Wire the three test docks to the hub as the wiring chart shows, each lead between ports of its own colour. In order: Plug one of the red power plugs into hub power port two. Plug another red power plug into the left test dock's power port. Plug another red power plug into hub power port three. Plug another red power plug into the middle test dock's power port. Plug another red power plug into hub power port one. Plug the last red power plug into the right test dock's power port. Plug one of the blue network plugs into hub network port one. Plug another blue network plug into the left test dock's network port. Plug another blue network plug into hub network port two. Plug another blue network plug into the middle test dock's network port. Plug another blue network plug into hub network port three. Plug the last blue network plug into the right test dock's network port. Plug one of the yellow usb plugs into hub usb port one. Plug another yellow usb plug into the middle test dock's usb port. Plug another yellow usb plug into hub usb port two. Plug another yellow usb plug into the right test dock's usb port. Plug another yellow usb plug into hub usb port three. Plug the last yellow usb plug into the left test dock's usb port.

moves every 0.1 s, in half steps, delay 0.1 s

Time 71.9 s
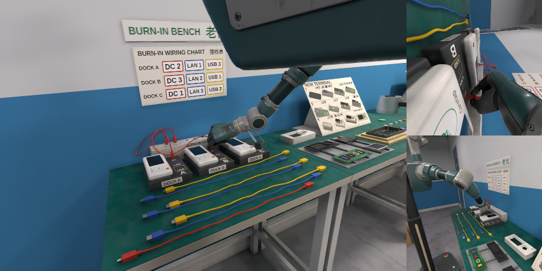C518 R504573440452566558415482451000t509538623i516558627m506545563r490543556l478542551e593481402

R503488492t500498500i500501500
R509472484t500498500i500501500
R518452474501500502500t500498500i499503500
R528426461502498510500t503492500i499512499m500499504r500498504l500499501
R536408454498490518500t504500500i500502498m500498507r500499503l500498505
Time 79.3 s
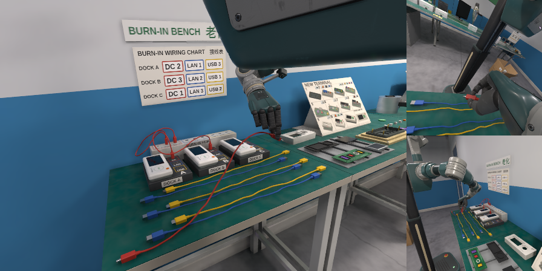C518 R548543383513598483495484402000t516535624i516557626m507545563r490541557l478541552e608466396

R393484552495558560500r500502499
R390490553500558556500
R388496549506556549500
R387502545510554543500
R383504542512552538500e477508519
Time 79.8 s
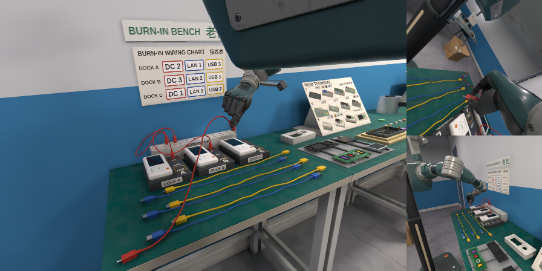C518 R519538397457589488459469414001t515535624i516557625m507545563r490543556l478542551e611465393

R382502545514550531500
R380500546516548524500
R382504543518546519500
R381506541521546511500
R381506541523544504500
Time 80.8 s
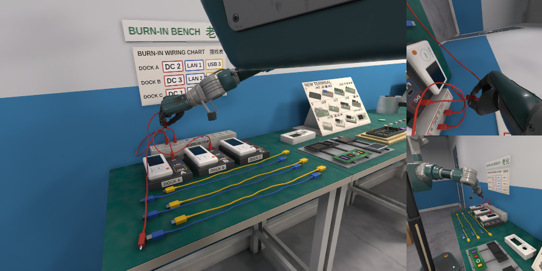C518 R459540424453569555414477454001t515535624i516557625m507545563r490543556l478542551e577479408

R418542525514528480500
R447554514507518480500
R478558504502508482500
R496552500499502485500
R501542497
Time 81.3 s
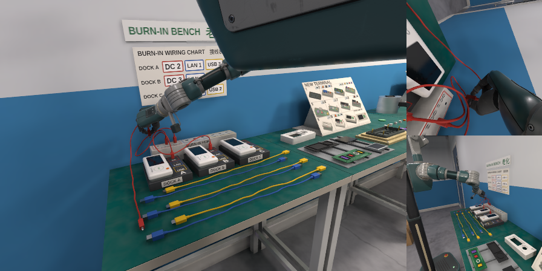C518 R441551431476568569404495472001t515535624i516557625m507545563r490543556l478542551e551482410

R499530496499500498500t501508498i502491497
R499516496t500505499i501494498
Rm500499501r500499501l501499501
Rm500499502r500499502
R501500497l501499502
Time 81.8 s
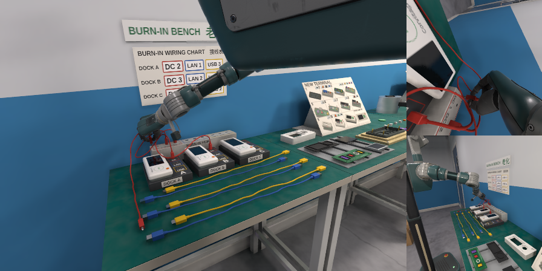C518 R442558431478570569404498472002t515534624i516557625m507545563r490543556l478542551e548485408

hold
hold
hold
R500508496500500506500
R505514496501500513500
R511516500502500510500i501493498m500500501r500500501
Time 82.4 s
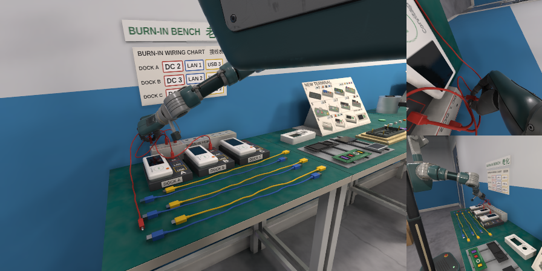C518 R441558431477569569404497472001t514534624i516557625m507544565r490542558l479541553e549486408

R512506504502500506500
R513502506
R517502506
R518500508t501507498i501492498r500500499
R518500508t501509497i501490497m500500499l500500499
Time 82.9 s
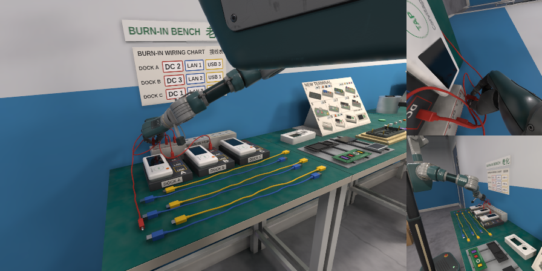C518 R444560432474568569404492472001t514534624i516557626m507544566r490542559l479541553e554491407

R513500506t502510497i502489496m500501498r500501498
R508500503t501511497i502487496l500501498
Rt501510497i502489496m500501498r500501498
Rt501506499i501493498m500500499
Rm500499501r500499501l500500501
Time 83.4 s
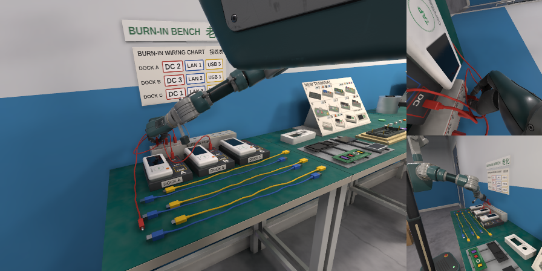C518 R447561434474568569404492472000t515536624i516556626m507545564r490543557l478542551e556491407

hold
Rm500499502l500499502
hold
hold
R500498496506502500500
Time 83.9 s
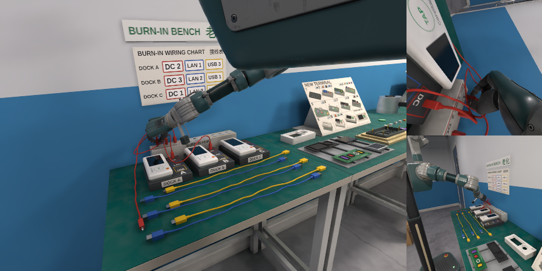C518 R447560434474568569404492472000t514535625i516556626m507544565r490542558l478541553e556491407

R500498494511502500500
R499500492513500499500
R498502494511500500500
R499504496
R500506496
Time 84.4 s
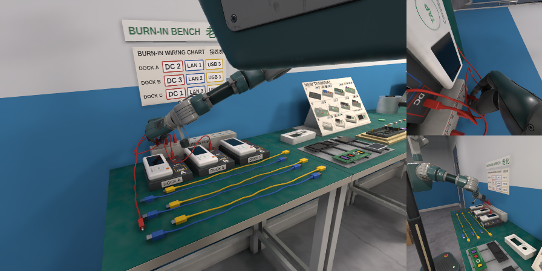C518 R447560434475562574404494472001t514534625i516557626m507544565r490542558l478541553e556493406

R501506497
R500506500t502509497i502491497l501500500
Rt502510497i502489497m500501499l501500499
Rt503511497i502488496r499501499
Rt503512496i502486495m500501498l500501498
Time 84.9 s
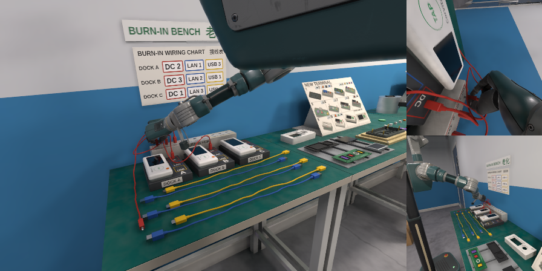C518 R447561433475562575404494472001t513535624i516557626m507544565r490542558l479541553e556494406

Rt503514496i502485495r500501498
Rt504518494i503482493r500500499
R506508500t505527489i505472487
R508512499t506532485i507467482
R509516501501500502500t506532485
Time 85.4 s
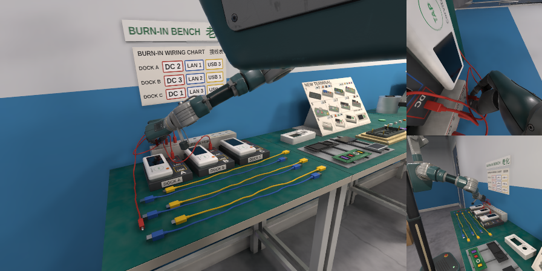C518 R447561433474562574404494472000t513536624i516556626m507545563r490543556l478542551e556495406

R512520504499500503500
R512522504499502503500i507466482
R511522506499502503500
R510522505
R511518506
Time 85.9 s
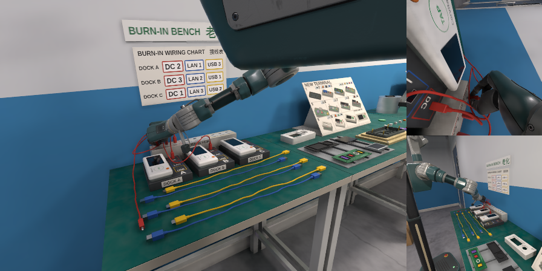C518 R447563433472561574405491472000t508538623i516557626m507545563r490543556l478542551e558498404

hold
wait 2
R512518508
R515520511
R515522511
R515524511
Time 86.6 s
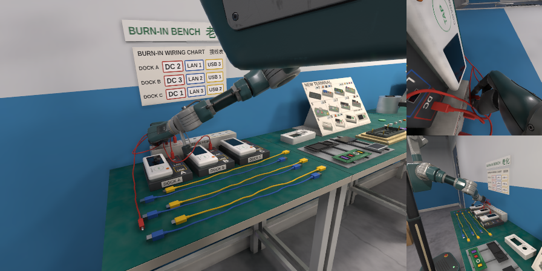C518 R448564433471561574405490471000t507540622i516558627m507545563r490543556l478542551e558499404

R512522510
R512520510
R510520509
hold
hold
R511512506t511526489i507466483
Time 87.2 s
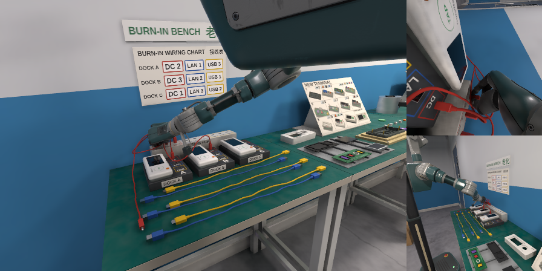C518 R448565433471561574405489471000t507540622i516558627m507545563r490543556l478542551e558500403

R510504503t510515495i504479491m500498503r500500503l501498502
R509500501t508496501i500498497m500497506r500497506l500499504
R507496497t507496502i499499499m499500506r500498505l501498505
R506494493t506489502i496503498m499500506l500499504
R503482490t504489501i498503498m500501505r500500502l500500502
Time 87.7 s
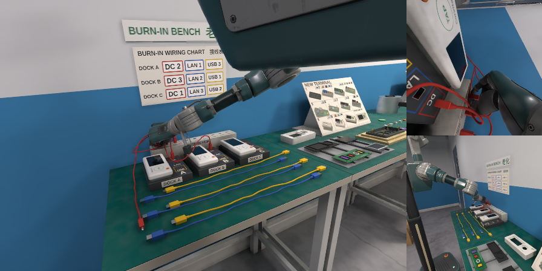C518 R449564433472561574404491472001t514537624i516562627m506543569r490540562l479540555e559499404

R507464478501506497500t502490501m500499503r500500502l500500502
R509442462501512497500t501495500m500500502r500500502
R509420445493516494500t499499500i499500500r500500502l500500502e499450520
R510414430482516487500t499503500i500502501r500500502l501500502e491438523
R505428417467514481500t499509498i501496499m500500499r500500501l501500501e476440520
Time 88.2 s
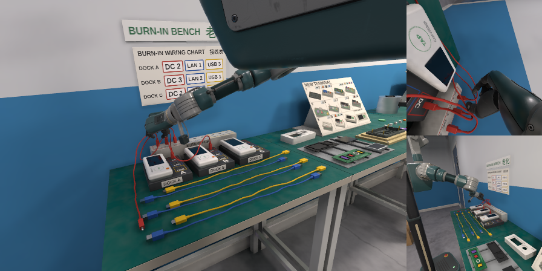C518 R451551425480564574402493480012t516527624i515565625m506543574r490540564l478539558e560492407

R500454404453512477500t499502500i500501501m500500501r500500501l501500501e465448515
R495472397447510473500t500506499i501495499m500500499r500500499l500500499
R494482395445508474500t499497501i499502501m500500501r500500501l500500501
R494488395443504475500i500501500
R494492395441500475500i499502501l500500501
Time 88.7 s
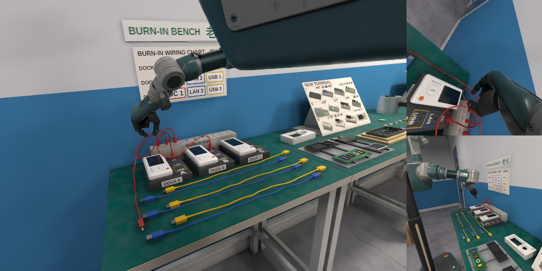C518 R452543400502590543401507489006t515532624i516563625m506543574r490540566l479539559e552480410

R494496400440496478500t500498500
R494504401441492480500
R494516406440488484500
R495528408439486487500
R496544418438484489500
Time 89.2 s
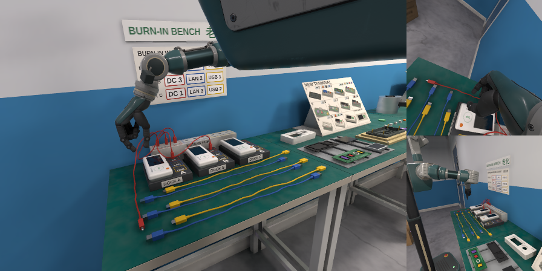C518 R451545373518598494404516476010t515529624i515565626m506543574r490540566l479539560e543481409

R499562425439484491500
R503578435447484495500
R505584440455486500500
R509578450470490505500e495570464
R512570459484494508500e502550471
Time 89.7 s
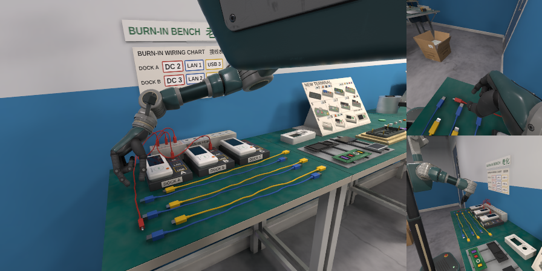C518 R452562355526585454410505457010t515529624i515565626m506543574r490540566l479539560e539499401

R511554472e504534481
R508538482499498503500
R505520490
hold
R500502496
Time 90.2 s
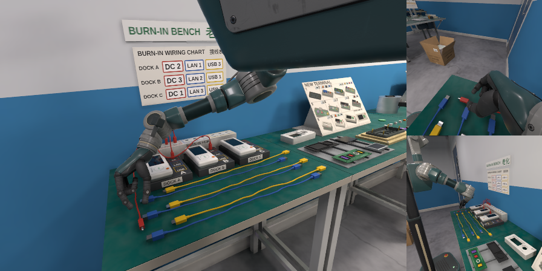C518 R454572350525583451411500455010t515529624i515565626m506543574r490540566l479539560e539508396

hold
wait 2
R504512488
R507526478
R511536472502500499500
R510534475
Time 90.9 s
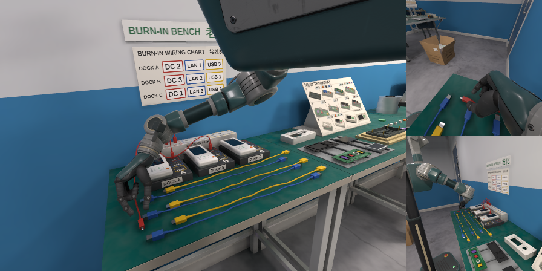C518 R455576347525583451411500455010t515529624i515565626m506543574r490540566l479539560e539509395

R509532479
R506528487
R502516495
hold
hold
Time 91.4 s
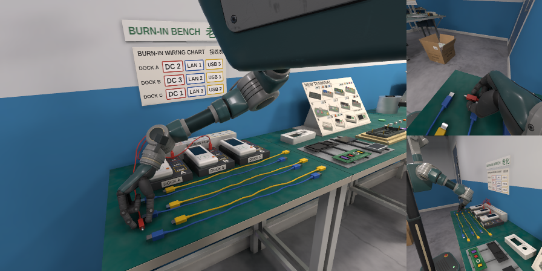C518 R456582344525584451411500455010t515529624i515564626m506543574r490540566l479539560e540513393

Rt500505500i501494500
hold
Ri501493500
Rt499505500i500492499
Ri500492499
Rt500505500i501491499
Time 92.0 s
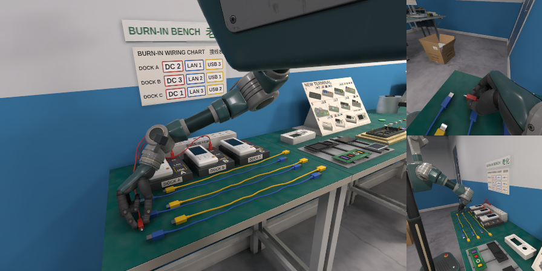C518 R456582344524584451411500455002t516534625i516559626m506543574r490540566l479539560e540513393

Rt500503499i501494498l500500499
Rt500508497i502489496m500500497r500500498l500500498
Rt500513495i502485494r500500497l501500497
R502492499t501518493i503482492m500500497
R501472504t501519493i503481492m500500497r500500497l501501497
